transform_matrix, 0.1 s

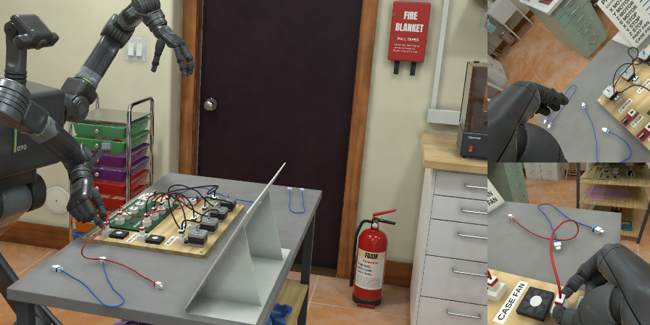R 496 -150 902, 62 9 -78, 24 -97 8, 3, tips 17 33 125, 16 59 126, 7 44 63, -10 43 56, -22 42 51. L 405 268 1261, 0 0 -100, -100 0 0, 96, tips 15 12 123, 21 -106 124, 4 -106 125, -13 -107 122, -28 -104 102. Base. Camera 1554 -1401 1498, -45 86 -25, 88 47 5
right matrix: 0.743 0.240 0.625 0.496 0.238 -0.967 0.089 -0.150 0.625 0.083 -0.776 0.902; gripper: 0.003; thumb: 0.017 0.033 0.125; index: 0.016 0.059 0.126; middle: 0.007 0.044 0.063; ring: -0.010 0.043 0.056; little: -0.022 0.042 0.051
left matrix: 0.001 -1.000 0.001 0.405 -1.000 -0.001 -0.003 0.268 0.003 -0.001 -1.000 1.261; gripper: 0.096; thumb: 0.015 0.012 0.123; index: 0.021 -0.106 0.124; middle: 0.004 -0.106 0.125; ring: -0.013 -0.107 0.122; little: -0.028 -0.104 0.102
base: 0.000 0.000 0.000

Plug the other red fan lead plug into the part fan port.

right matrix: 0.759 0.172 0.628 0.489 0.151 -0.985 0.087 -0.149 0.634 0.029 -0.773 0.920; gripper: 0.006; thumb: 0.017 0.031 0.125; index: 0.016 0.062 0.126; little: -0.022 0.041 0.052
left matrix: 0.001 -1.000 0.001 0.406 -1.000 -0.001 -0.003 0.268 0.003 -0.001 -1.000 1.261
